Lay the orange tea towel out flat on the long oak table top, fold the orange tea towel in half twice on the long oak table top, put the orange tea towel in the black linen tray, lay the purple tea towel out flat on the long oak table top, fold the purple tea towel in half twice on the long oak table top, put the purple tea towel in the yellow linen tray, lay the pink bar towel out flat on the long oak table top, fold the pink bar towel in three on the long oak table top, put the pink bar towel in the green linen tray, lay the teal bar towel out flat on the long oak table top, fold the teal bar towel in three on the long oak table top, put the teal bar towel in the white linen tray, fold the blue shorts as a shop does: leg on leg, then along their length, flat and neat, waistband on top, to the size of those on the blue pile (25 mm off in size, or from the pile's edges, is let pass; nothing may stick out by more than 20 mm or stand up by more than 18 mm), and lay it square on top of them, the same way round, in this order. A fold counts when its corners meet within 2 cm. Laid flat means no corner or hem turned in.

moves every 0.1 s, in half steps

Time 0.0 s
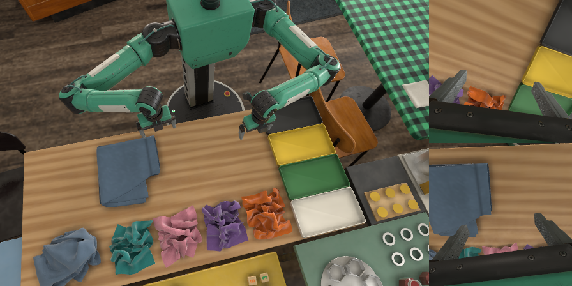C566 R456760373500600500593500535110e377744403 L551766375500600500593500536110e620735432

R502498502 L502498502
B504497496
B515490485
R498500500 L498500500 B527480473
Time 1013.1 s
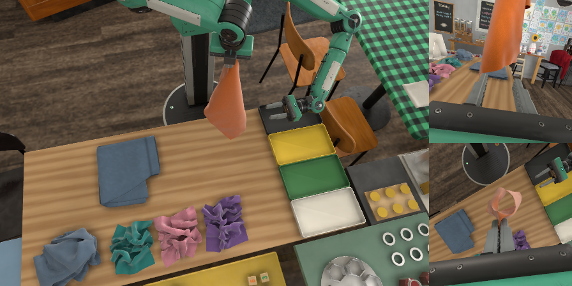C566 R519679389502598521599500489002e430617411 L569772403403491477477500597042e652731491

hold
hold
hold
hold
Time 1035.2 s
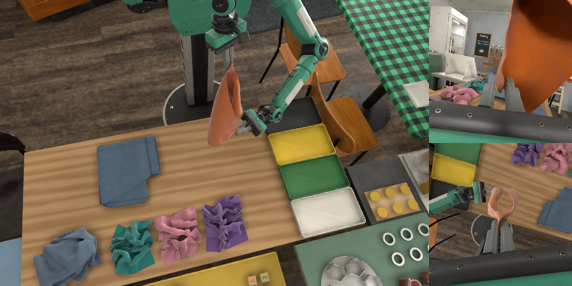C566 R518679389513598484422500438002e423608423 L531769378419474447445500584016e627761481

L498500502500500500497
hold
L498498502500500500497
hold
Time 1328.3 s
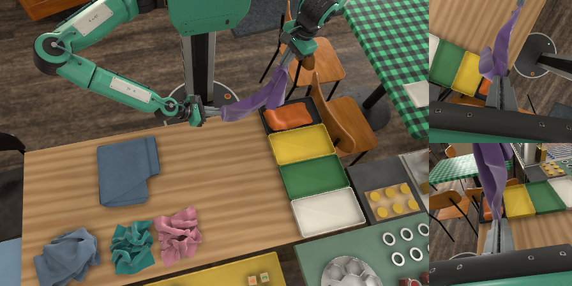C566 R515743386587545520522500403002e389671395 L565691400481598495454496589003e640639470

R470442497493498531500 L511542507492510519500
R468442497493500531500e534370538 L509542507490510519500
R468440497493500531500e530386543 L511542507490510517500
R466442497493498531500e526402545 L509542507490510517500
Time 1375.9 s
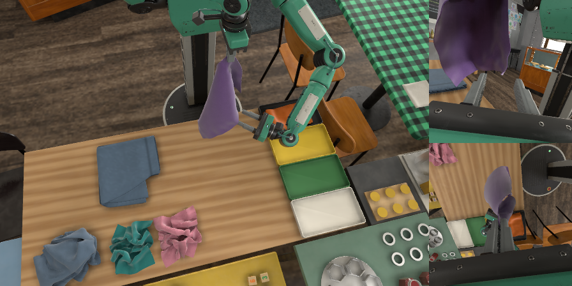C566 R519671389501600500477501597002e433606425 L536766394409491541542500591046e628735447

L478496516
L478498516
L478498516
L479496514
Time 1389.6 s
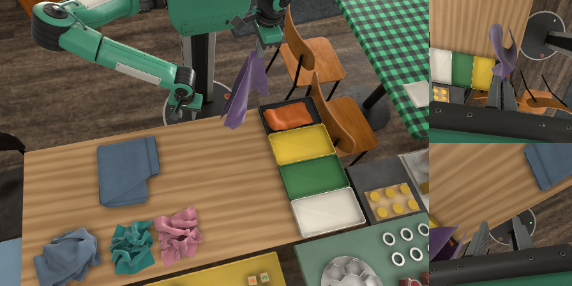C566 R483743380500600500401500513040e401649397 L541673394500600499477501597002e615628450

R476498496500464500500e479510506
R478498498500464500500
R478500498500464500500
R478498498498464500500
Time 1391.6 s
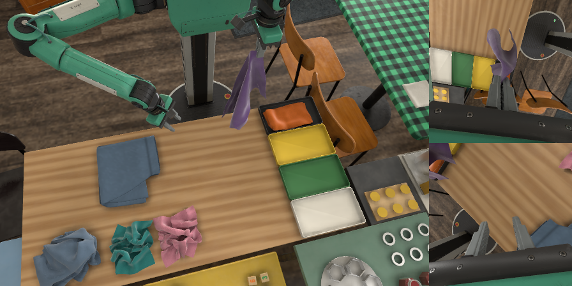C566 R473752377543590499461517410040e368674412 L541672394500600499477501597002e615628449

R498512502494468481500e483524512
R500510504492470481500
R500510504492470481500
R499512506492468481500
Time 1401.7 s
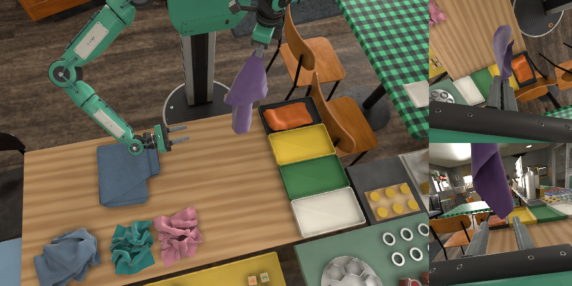C566 R483774380597491523523500403040e371728418 L541673394500600500537500593002e617634445

hold
hold
hold
hold
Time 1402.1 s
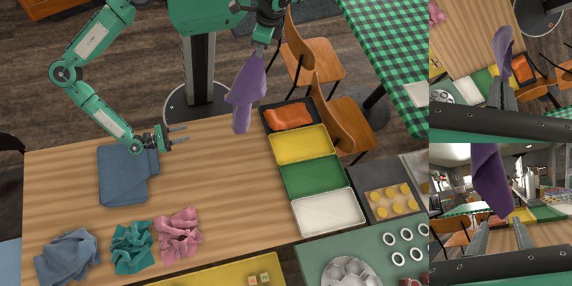C566 R483774380597491523523500403040e371728418 L541673394500600500537500593002e617634445

hold
hold
hold
hold
hold
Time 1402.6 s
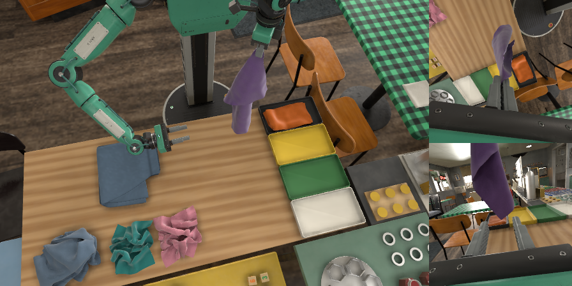C566 R483774380597491523523500403040e371728418 L541673394500600500537500593002e617634445

hold
hold
hold
hold
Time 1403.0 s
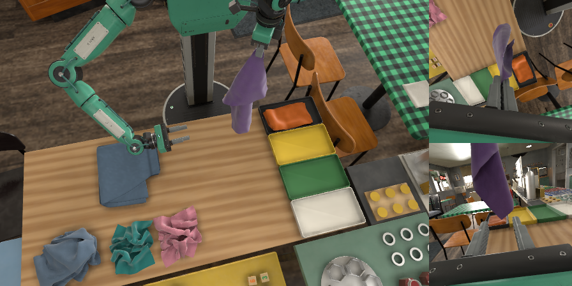C566 R483774380597491523523500403040e371728418 L541673394500600500537500593002e617634445

hold
hold
hold
hold
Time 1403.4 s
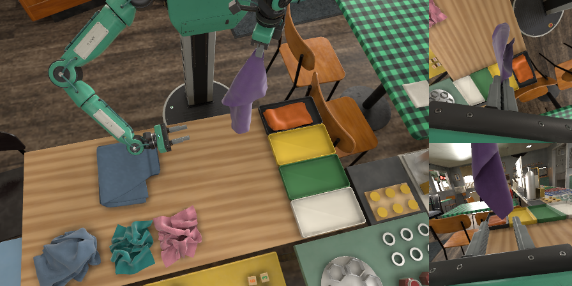C566 R483774380597491523523500403040e371728418 L541673394500600500537500593002e617634445

hold
hold
hold
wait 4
L502498504500494502500
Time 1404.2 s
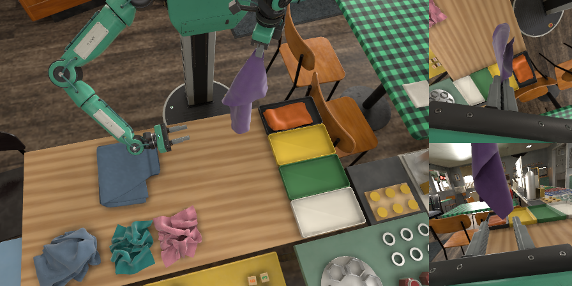C566 R483774380597491523523500403040e371728418 L541673394500600500536500593002e617634445

L502498504500488502500
L504498504500486500500
L504498504500486500500
L502498502500486500500
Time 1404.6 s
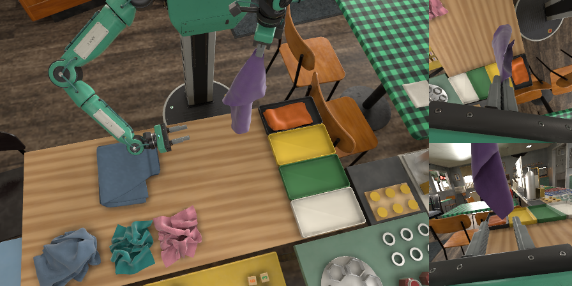C566 R483774380597491523523500403040e371728418 L541673395500600500526500596002e618634446

L502498502500486500500e495492506
L502498502498486500500
L502498504498486500500
L501500506500486500500
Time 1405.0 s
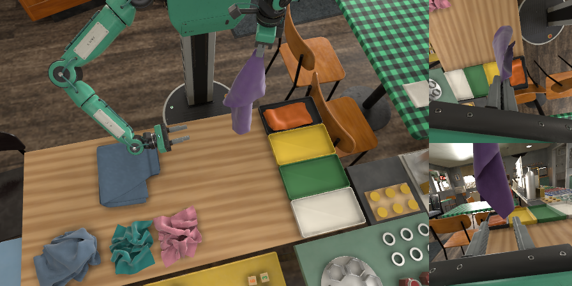C566 R483774380597491523523500403040e371728418 L541673394500600499516501599002e617632447

L504500504500486500500
L502500504500486500500
L502498504500486500500
L502498504500486500500
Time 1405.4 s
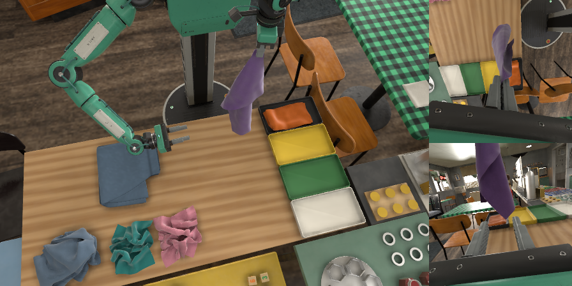C566 R483774380597491523523500403040e371728418 L541673395500600500506500600002e617631448

L502498504500486502500
L502498504500486502500
L502498502500486500500
L502500502500486500500
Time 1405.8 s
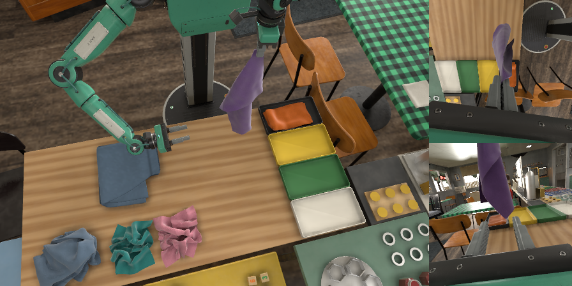C566 R483774380597491523523500403040e371728418 L541673395500600500495500600002e617630448

L502500502500486500500
L504498504500486500500
L504498504500486500500
L504498504500486500500
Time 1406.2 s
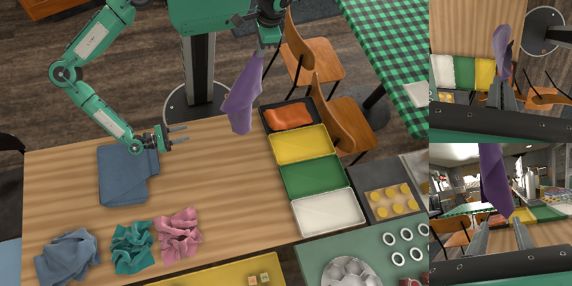C566 R483774380597491523523500403040e371728418 L541673395500600500485500599002e616630449

L502498502500486500500
L502498502498486500500
L502498504498486500500
L502498504500486500500e496492504
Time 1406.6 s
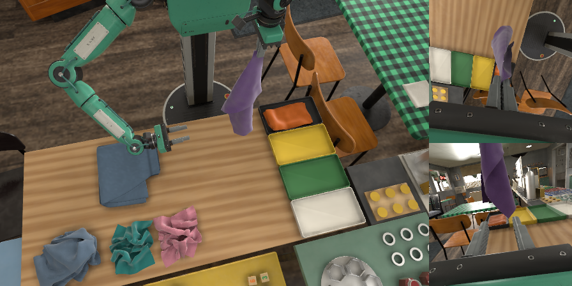C566 R483774380597491523523500403040e371728418 L541673394500600499475501597002e616629450

L502500504500486500500
L502498504500486500500
L502498502500486500500
L502498502500486500500
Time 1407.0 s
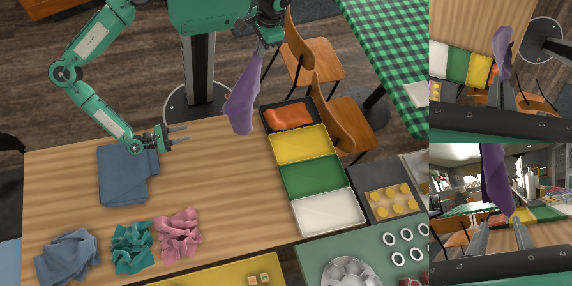C566 R483774380597491523523500403040e371728418 L541673394500600500465500594002e615627451

L502498504500486500500
L502498504500486500500
L502498504500486502500
L502498504500486502500
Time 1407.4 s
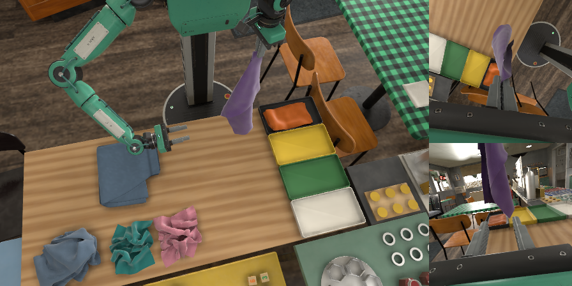C566 R483774380597491523523500403040e371728418 L541673394499600500455500589002e615626451

L502498504500486500500
L502498502500486500500
L502498502500486500500
L502498504500486500500
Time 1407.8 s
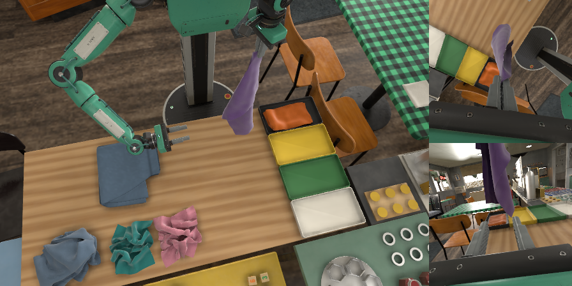C566 R483774380597491523523500403040e371728418 L541673394500600500446500584002e615626452

L502498504498486500500
L502498504498486500500
L504498504500486500500
hold
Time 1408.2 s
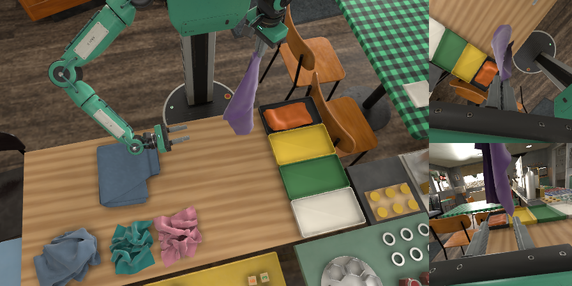C566 R483774380597491523523500403040e371728418 L541673395500600500438500578002e614625453

L502498502
Le496496500
hold
hold
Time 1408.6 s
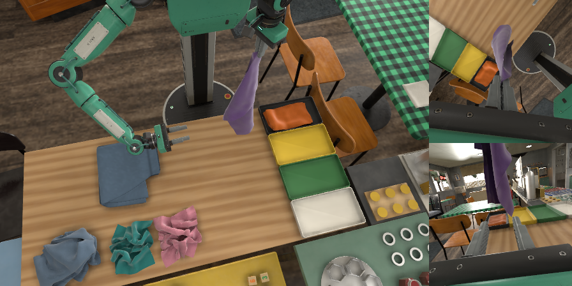C566 R483774380597491523523500403040e371728418 L541673394500600500438500578002e614624453

hold
hold
hold
hold
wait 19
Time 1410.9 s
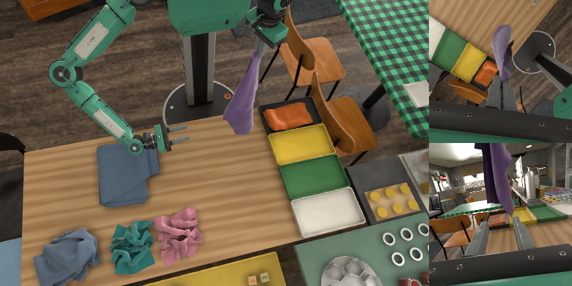C566 R483774380597491523523500403040e371728418 L541673394500600500438500578002e614624453

R513504529500516496505
R527508555499530490500e478522540
R527510569499534488497
R525508569499534488500
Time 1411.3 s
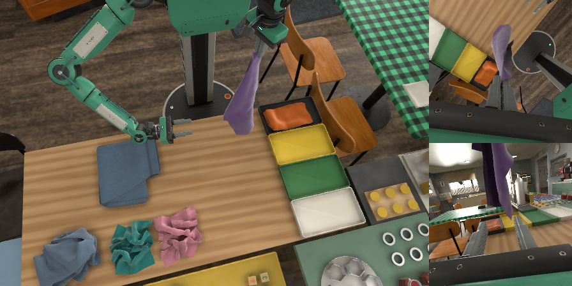C566 R488776389599486507507498400042e367732425 L541673394500600500438500578002e614624453

R526510567501536488500
R526508565501534488500e492562580
R523506556499530490500e498562578
R517506548499524492500e506562585
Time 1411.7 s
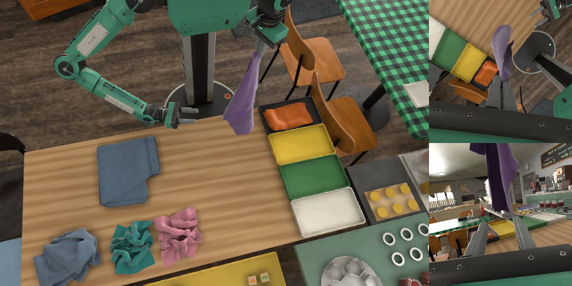C566 R493778402596477483482499402042e365744441 L541673394500600500438500578002e614624453

R518506542501522492500e512570602
R527500527501514494500e524566585
R541494508e532554545
R551488495e537544516
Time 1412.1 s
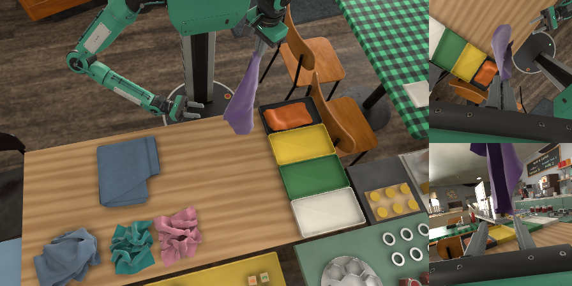C566 R498778407593474473472500404042e370757458 L541672395500600500438500578002e614624453

R553488491e539542508
R553486491e540540506 L502500502
R551486493e542538504
R551486495e544536502
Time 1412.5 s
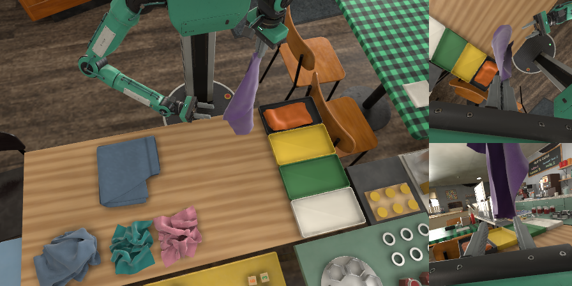C566 R510775405593474473472500404042e378765459 L541673394500600500438500578002e614624453

R551488493e544534500
R535490495e530522497
R514494499e512508497
R502498502e502500498
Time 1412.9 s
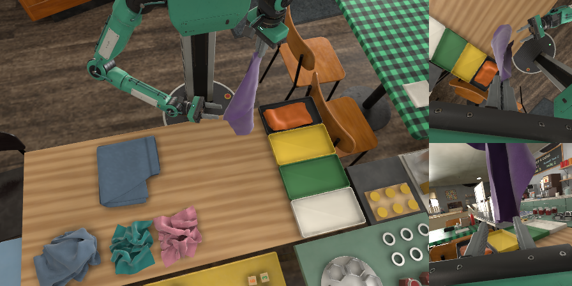C566 R517774403593474473472500404042e385770460 L541673394500600500438500578002e614624453

Re500500498
hold
hold
hold
hold
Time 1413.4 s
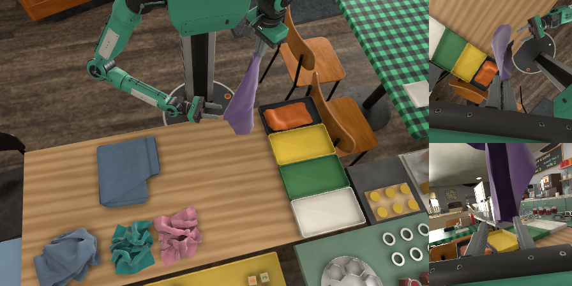C566 R517774403593474473472500404042e385770460 L541673394500600500438500578002e614624453

hold
hold
hold
hold
hold
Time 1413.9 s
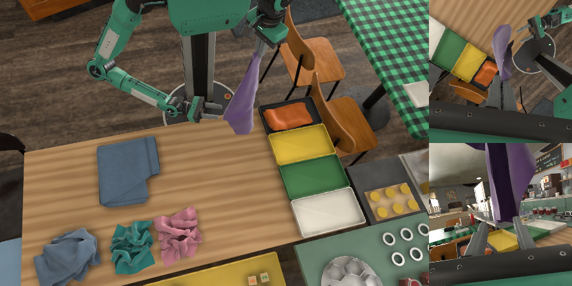C566 R517774403593474473472500404042e385770460 L541673394500600500438500578002e614624453

R512496501
R524494498500496500500e521512490
R532490497500494500500e527514487
R533490495500494502500e528512483
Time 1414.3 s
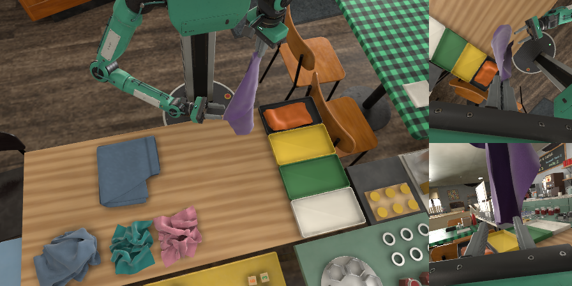C566 R521773403593474475474500403042e388772458 L541673394500600500438500578002e614624453

R531490495500494502500
R528490497500494500500
R528490497498494500500
R528492497500494500500
